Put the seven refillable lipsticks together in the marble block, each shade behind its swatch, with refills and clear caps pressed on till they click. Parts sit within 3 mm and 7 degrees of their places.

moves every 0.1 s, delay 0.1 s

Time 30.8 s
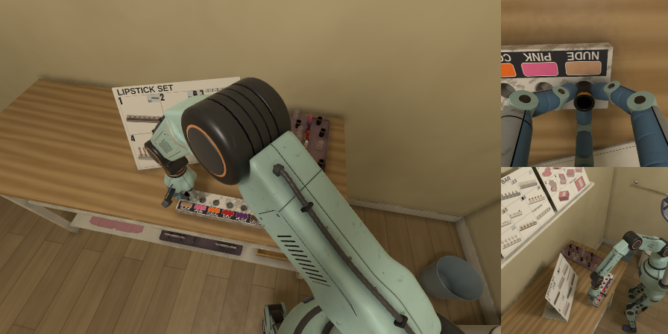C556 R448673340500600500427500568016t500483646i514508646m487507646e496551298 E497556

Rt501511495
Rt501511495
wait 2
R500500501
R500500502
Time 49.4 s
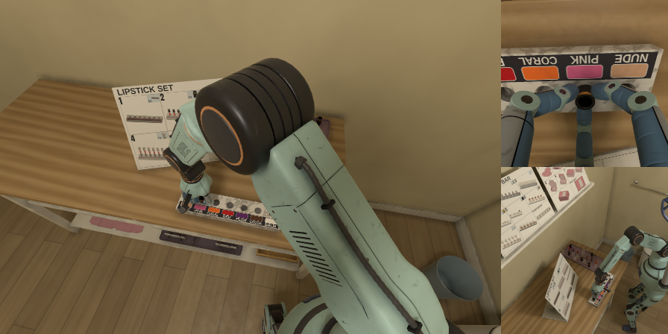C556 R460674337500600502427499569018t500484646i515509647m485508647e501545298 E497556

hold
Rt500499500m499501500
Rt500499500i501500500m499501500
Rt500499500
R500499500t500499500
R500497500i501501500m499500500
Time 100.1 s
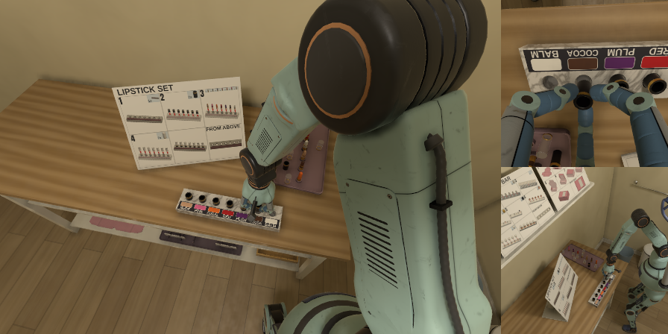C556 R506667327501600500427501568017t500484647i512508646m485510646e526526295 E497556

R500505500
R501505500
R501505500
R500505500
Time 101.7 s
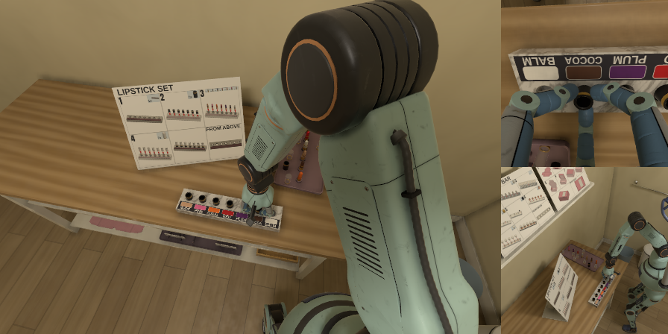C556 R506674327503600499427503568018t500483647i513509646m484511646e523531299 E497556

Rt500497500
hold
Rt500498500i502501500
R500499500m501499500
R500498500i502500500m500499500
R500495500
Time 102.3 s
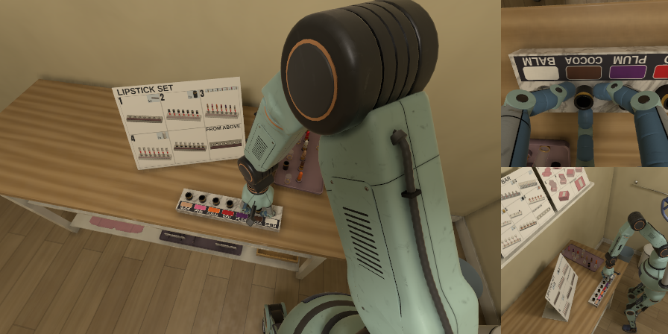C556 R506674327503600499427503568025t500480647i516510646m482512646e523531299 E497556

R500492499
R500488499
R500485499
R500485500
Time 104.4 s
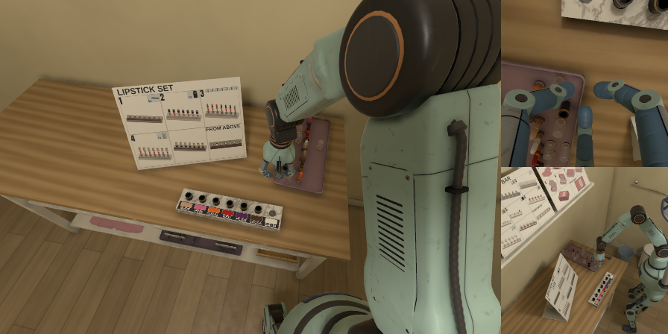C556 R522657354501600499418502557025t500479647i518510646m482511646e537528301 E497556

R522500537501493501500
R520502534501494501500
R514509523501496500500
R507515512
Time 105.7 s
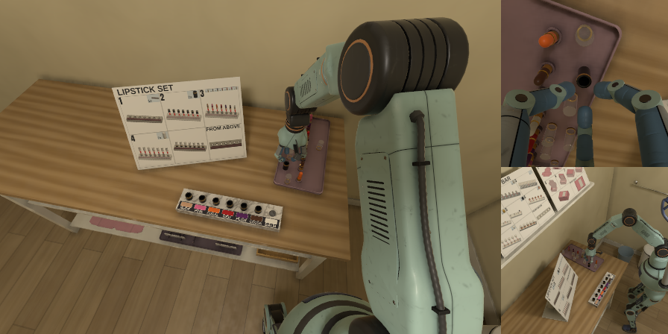C556 R533665373500600500411500546025t500479647i518510646m482511646e542540313 E497556

R499513500
R499515500
R500515500
R500513500
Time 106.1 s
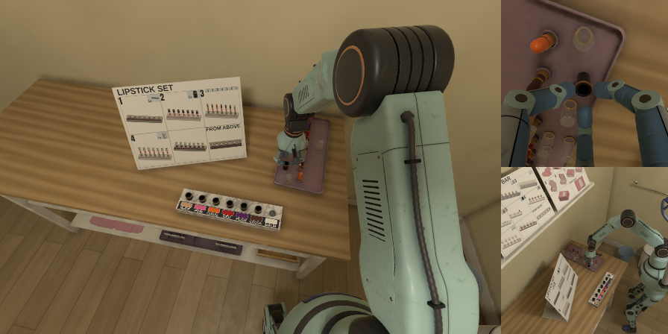C556 R533670373500600500411500546025t500479647i518510646m482511646e542543315 E497556

R500511499
R500507500
R500504500
R500502500
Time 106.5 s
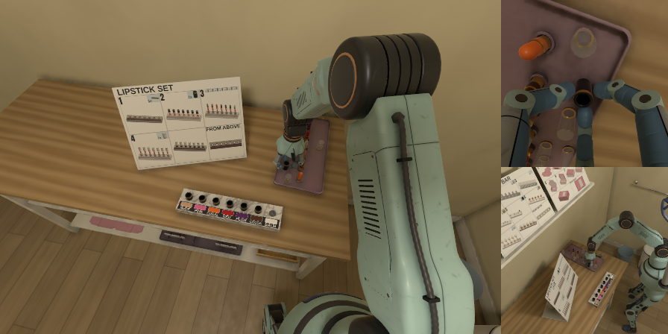C556 R533675373500600500411500546025t500479647i518510646m482511646e542546317 E497556

hold
hold
Rt500505500i497498500m503497500
hold
Rt500505500i497498500m504498500
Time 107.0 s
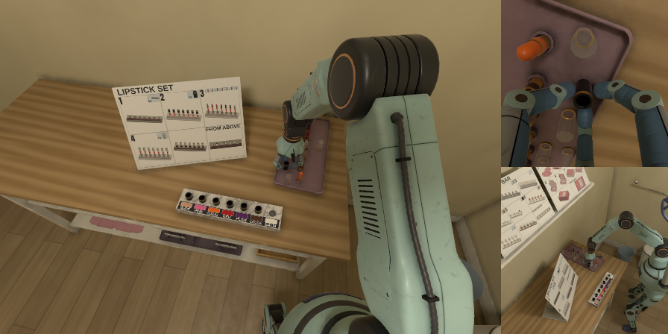C556 R533676373500600500411500546024t500480647i517510646m483510646e542547317 E497556

Rt500500499i496498500m499500500
Rt500499500i499499501m499500500
Rt500504498i497498498m505497497
Rt500508497i494497496m510494495
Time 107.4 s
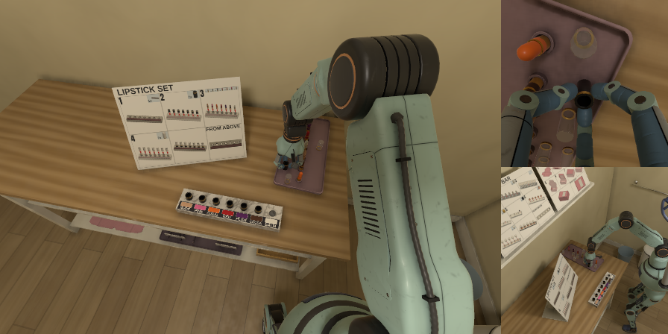C556 R533675373500600500411500546020t500482647i514508647m483510647e542546317 E497556

Rt500506498i496498497m506496497
Ri495498498m506496498
R500499500t500506498i493497497m508495497
R500494500
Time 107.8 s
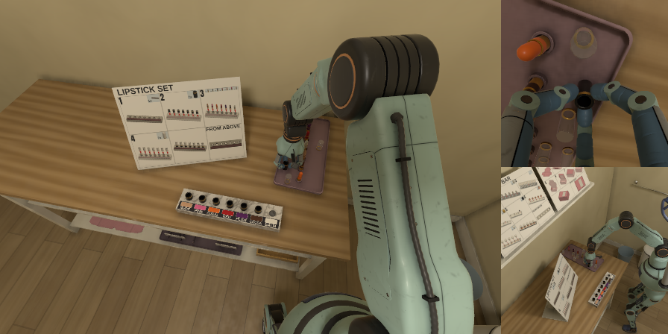C556 R533676373500600500411500546018t500484646i514508646m484509646e542547317 E497556

R500487500
R500479500
R500473499
R500468497
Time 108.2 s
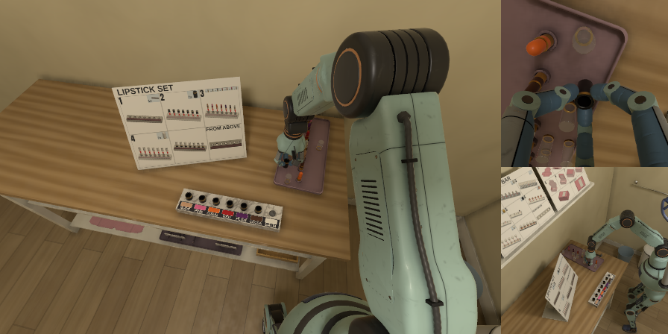C556 R533670373500600500411500546017t500484647i514508646m485509647e542543315 E497556

R499467494
R495475484499503500500
R491485473499505499500
R489494465500506499500
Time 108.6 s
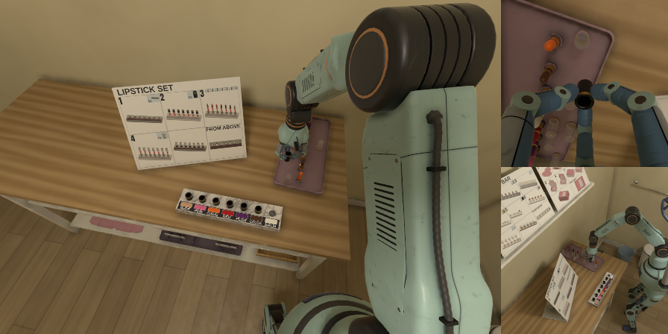C556 R532657370500600500412500548017t500484647i514508646m485509647e542534308 E497556

R487499460500507500500
R486501457499507500500
R486501458499507500500
R487501458500507500500
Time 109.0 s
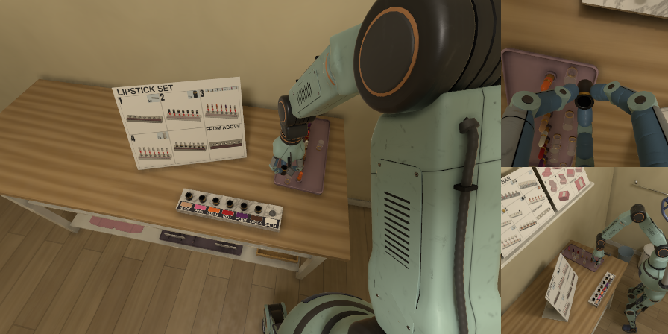C556 R527656353501600500417500556017t500484647i514508646m485509647e540526299 E497556

R487501457500507500500t500506497i494497498m509495496
R487501457499507500500
R487503460499506499500
R490510470499505500500t500507497i492496496m510493495
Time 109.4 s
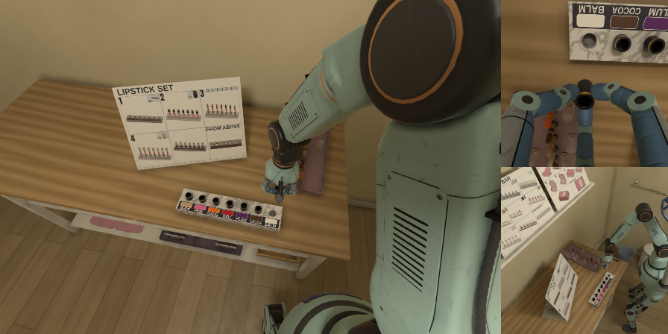C556 R521656334501600501424501565017t500485646i514508646m485510647e537520291 E497556

R494516481499503500500t500506498i493497497m508494496
R497520491
R498520498
R500515500
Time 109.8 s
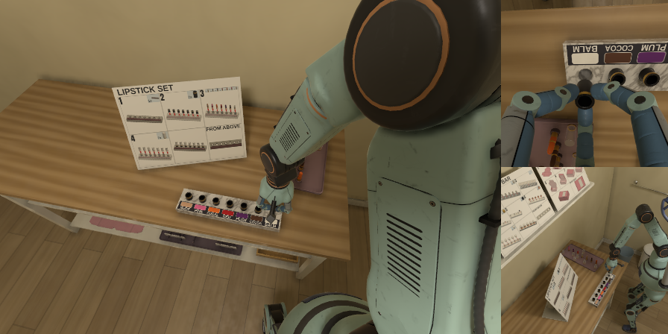C556 R518663324502600500427502568017t500485647i514508646m485510647e533521291 E497556

R501509500
hold
hold
hold
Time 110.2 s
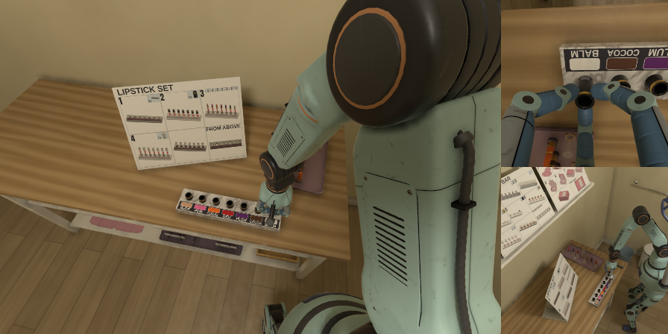C556 R518667324502600500427502568017t500485647i514508646m485510647e532524295 E497556

R500501500
R500503500
R500505501
R500505501
R500505500i493498497
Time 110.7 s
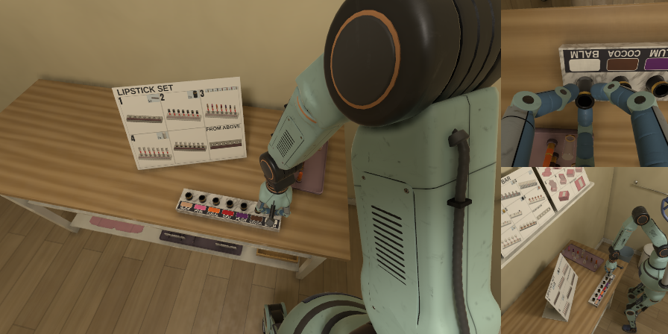C556 R518668325502600499427502568017t500485647i514508646m485510647e532525296 E497556

R500505500
R500505500
R500504500
R500504500
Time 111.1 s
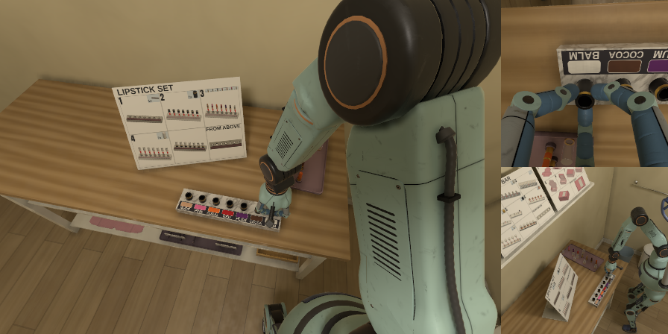C556 R518671325502600499427502568017t500485647i514508646m485510647e531527297 E497556

R500505500
R500505500
R500505500
hold
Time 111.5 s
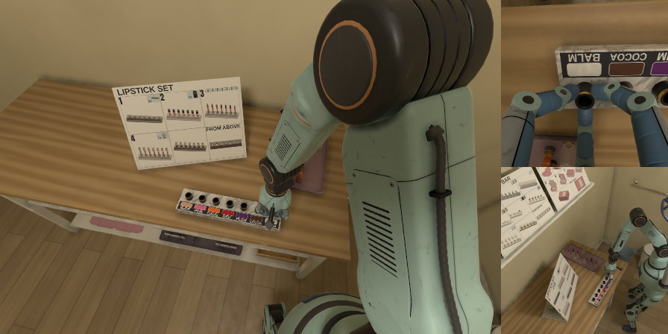C556 R518673325502600500427502568017t500485647i514508646m485510647e530528299 E497556

R500501500
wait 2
Rt500503499i497499499m504497498
Rt500501500i499500500m501500500
Rt500498500i502501500m498501500
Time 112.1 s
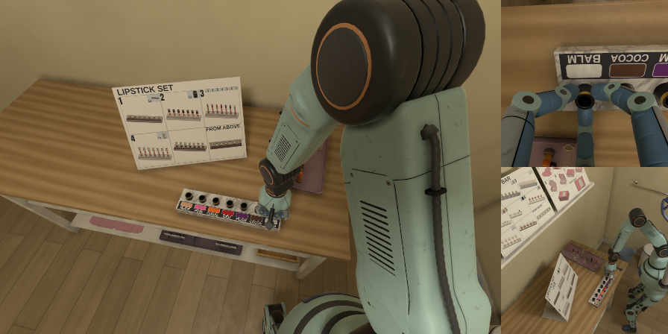C556 R518673325502600500427502568017t500485647i514508646m485510647e530529299 E497556

Rt500496500i503502500m497502500
hold
Rt500497500
Rm500499500
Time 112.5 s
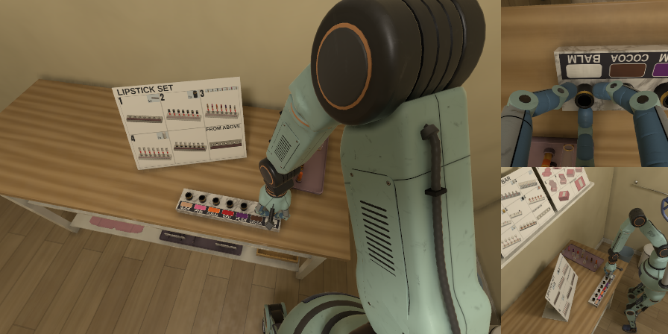C556 R518673325502600500427502568024t500481647i516510647m482512647e530529299 E497556

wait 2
R500499500
R500497500
R500494500
R500490499
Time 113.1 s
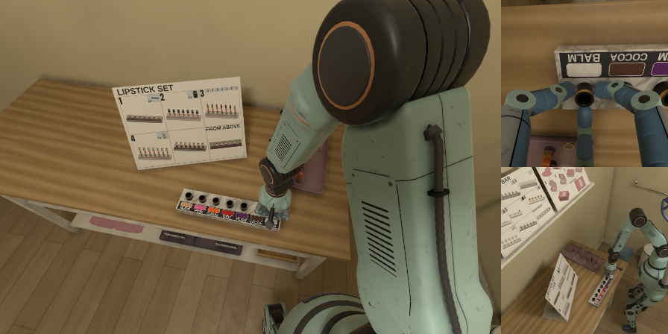C556 R518672325502600500427502568025t500480647i517510647m482511647e530528299 E497556

R500486499
R500484500
R500486500
R500490500
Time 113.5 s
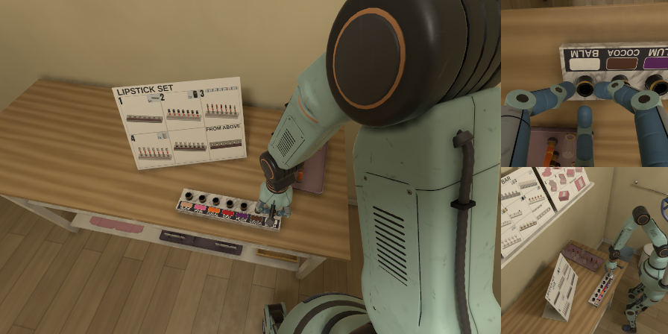C556 R518666325502600500427501568025t500480647i517510647m482511647e532524295 E497556

hold
hold
hold
R502494503t500503499i497498499m503498499
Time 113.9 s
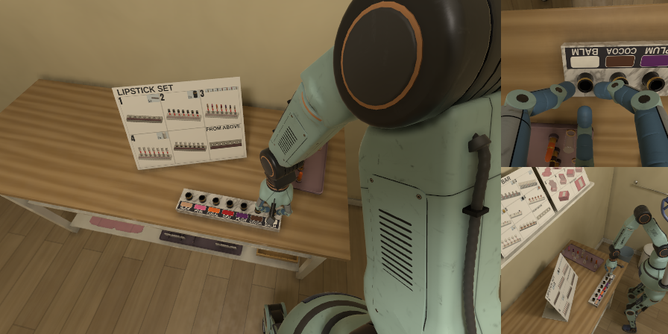C556 R518665324502600500427502568025t500480647i517510647m482511647e533523293 E497556

R504488505t500507497i493495496m508495496
R506482507t500503499i497498499m503498499
R508480511t500505498i494496497m506496497
R512482517500495500500t500497501i503502502m497502502
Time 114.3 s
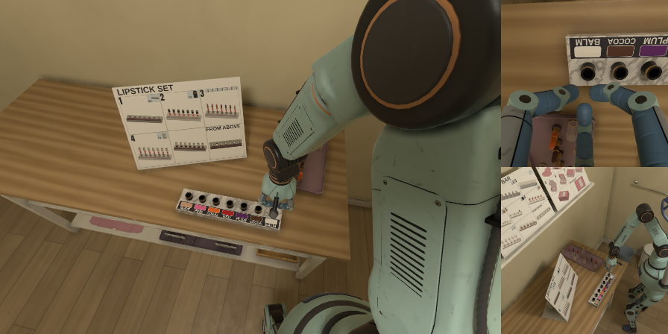C556 R520659327502600500427501568015t500484645i513507645m487508645e535520290 E497556

R516488523500490500500
R520494527500486500500
R522499529500484500500t500499501m498501501
R522500530500484500500
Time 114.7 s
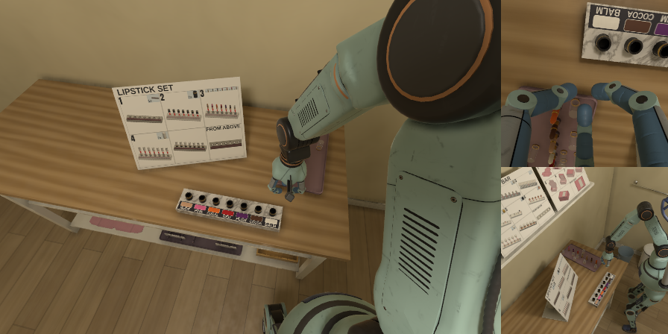C556 R527654337501600500417501555020t500482646i515509646m485509646e540519290 E497556

R522500530500484500500
R523500530500483500500
R523501529500484500500
R522502528500484500500
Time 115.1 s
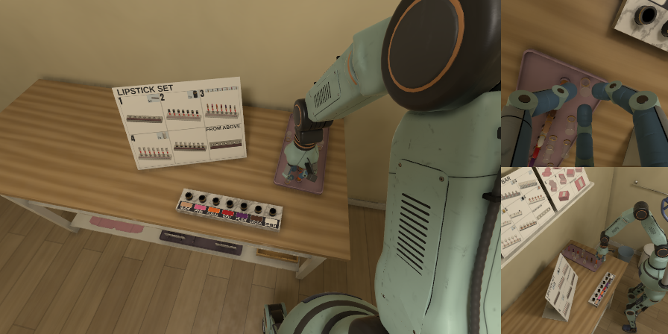C556 R537654350500600499406501533020t500482647i515509646m484509646e544523296 E497556

R519504525501485500500
R512511517501490500500
R506518508
R502518503
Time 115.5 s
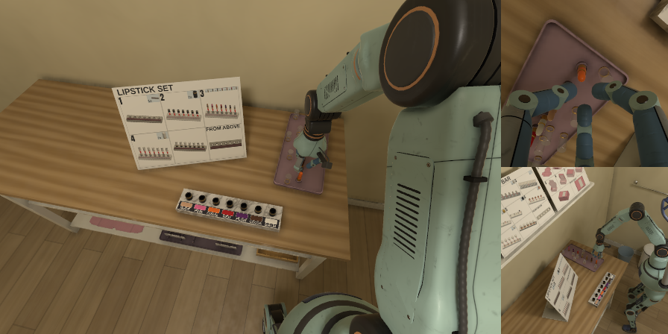C556 R544658359500600499401500516020t500482647i515509646m484509646e548528303 E497556

R501514501
R500508500
hold
hold
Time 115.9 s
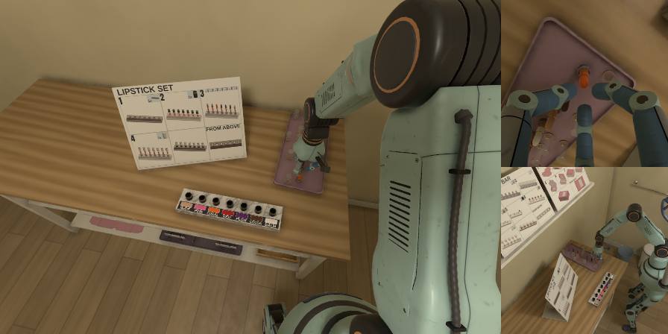C556 R544663360500600500401500516020t500482647i515509646m484509646e548532306 E497556

hold
R500503499
R500507499
R500512500
R500515500
